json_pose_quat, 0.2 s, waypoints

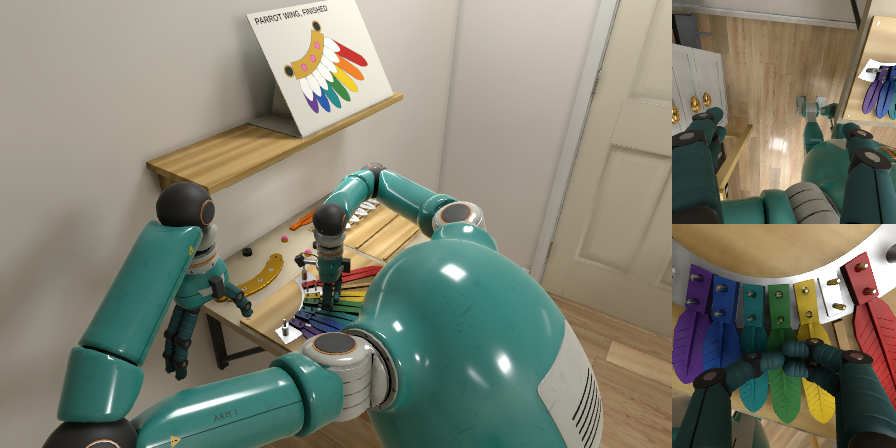R 335 -71 22, 0 2 -100, 44 -90 -1, 0, tips 0 -9 130, 12 6 131, -12 6 131. L 299 289 235, 0 0 -100, 0 -100 0, 126, tips 0 75 145, 12 -74 147, -12 -74 147. Base. Camera -172 605 774, 50 -69 -53, -82 -58 -2
{"right": {"position": [0.335, -0.071, 0.022], "rotation": [0.008, -0.974, -0.225, -0.004], "gripper": 0.000, "thumb": [0.000, -0.009, 0.130], "index": [0.012, 0.006, 0.131], "middle": [-0.012, 0.006, 0.131]}, "left": {"position": [0.299, 0.289, 0.235], "rotation": [0.001, 1.000, 0.001, 0.001], "gripper": 0.126, "thumb": [0.000, 0.075, 0.145], "index": [0.012, -0.074, 0.147], "middle": [-0.012, -0.074, 0.147]}, "base": [0.000, 0.000, 0.000]}

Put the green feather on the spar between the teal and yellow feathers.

{"right": {"thumb": [0.000, -0.010, 0.130], "index": [0.012, 0.008, 0.131], "middle": [-0.012, 0.008, 0.131]}}
